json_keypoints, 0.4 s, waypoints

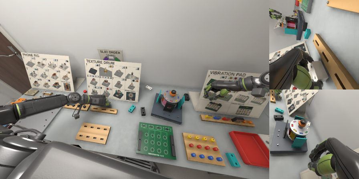R 501 -319 194, -7 6 -100, 61 80 0, 9, tips 16 35 125, 23 59 126, 6 58 125, -10 40 66, -21 39 60. L 412 332 30, 60 5 -80, -8 100 0, 33, tips 15 -13 124, 15 -79 125, 6 -43 67, -10 -40 59, -21 -40 53. Base. Camera 98 20 609, 64 16 -75, 25 -97 0
{"right": {"points": [509.8, -326.0, 313.5, 492.7, -330.7, 194.0, 510.1, -307.9, 194.1], "thumb": [15.5, 34.7, 124.7], "index": [23.4, 58.5, 125.7], "middle": [6.1, 58.5, 125.4], "ring": [-10.2, 40.2, 65.9], "little": [-20.9, 38.8, 60.0]}, "left": {"points": [339.9, 325.9, 125.7, 409.8, 358.0, 29.9, 414.1, 305.5, 29.9], "thumb": [15.0, -13.5, 124.2], "index": [14.6, -79.0, 125.5], "middle": [6.3, -43.3, 66.5], "ring": [-10.0, -40.2, 58.7], "little": [-21.3, -40.0, 53.3]}, "base": [0.0, 0.0, 0.000]}

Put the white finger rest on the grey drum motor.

{"right": {"points": [509.7, -326.1, 313.6, 492.7, -330.7, 194.1, 510.0, -308.0, 194.1], "thumb": [15.4, 34.8, 124.7], "index": [23.3, 58.5, 125.7], "middle": [6.1, 58.3, 125.4], "ring": [-10.2, 40.3, 65.5], "little": [-20.7, 38.7, 60.0]}, "left": {"points": [339.8, 326.3, 142.3, 410.3, 351.2, 46.6, 413.4, 313.3, 46.6], "thumb": [16.2, -30.4, 122.1], "index": [16.2, -62.5, 123.3], "middle": [6.3, -43.3, 63.5], "ring": [-10.1, -40.9, 57.3], "little": [-21.3, -41.0, 51.3]}, "base": [0.1, 0.1, 0.000]}
